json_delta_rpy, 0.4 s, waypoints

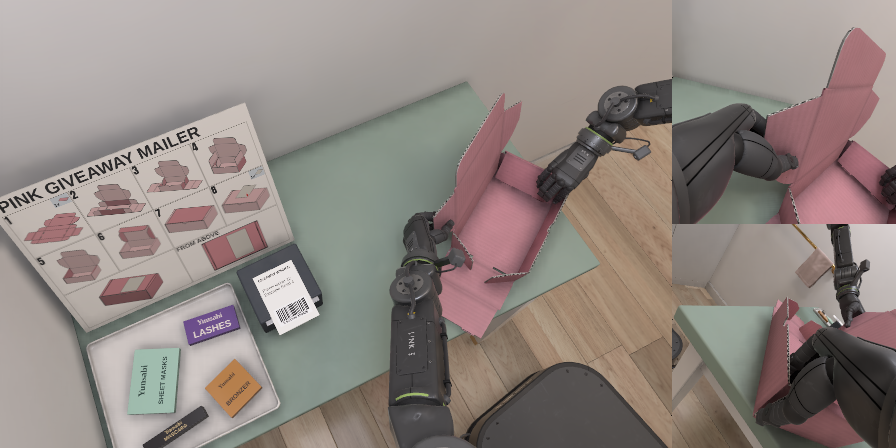R 507 -123 816, -4 23 -97, -17 96 24, 25, tips 13 3 105, 17 38 104, 3 42 106, -10 47 102, -24 44 92. L 576 117 891, -3 -87 -50, -100 1 5, 0, tips 14 -34 104, 18 -44 106, 3 -43 105, -11 -40 102, -23 -41 92. Base. Camera 372 501 1738, 34 -24 -91, -58 -81 0

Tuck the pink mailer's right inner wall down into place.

{"right": {"position": {"x": -33.3, "y": 28.2, "z": 0.9}, "rotation": {"roll": 0.3, "pitch": 0.1, "yaw": -9.4}, "grip": 0.13, "thumb": {"thumb_x": -0.6, "thumb_y": 7.8, "thumb_z": 0.0}, "index": {"index_x": 0.0, "index_y": -0.1, "index_z": 0.0}, "middle": {"middle_x": 0.5, "middle_y": -3.7, "middle_z": -1.7}, "ring": {"ring_x": 0.0, "ring_y": -0.5, "ring_z": 0.0}, "little": {"little_x": -0.9, "little_y": -1.2, "little_z": -0.1}}, "left": {"position": {"x": 14.4, "y": 7.3, "z": -1.2}, "rotation": {"roll": 0.3, "pitch": -0.2, "yaw": -3.2}, "thumb": {"thumb_x": -0.2, "thumb_y": -35.2, "thumb_z": -21.8}, "index": {"index_x": -2.9, "index_y": 28.2, "index_z": -17.3}, "middle": {"middle_x": 0.2, "middle_y": 2.4, "middle_z": -1.2}, "ring": {"ring_x": 0.4, "ring_y": 2.1, "ring_z": -1.5}, "little": {"little_x": 0.2, "little_y": 0.4, "little_z": 0.0}}}
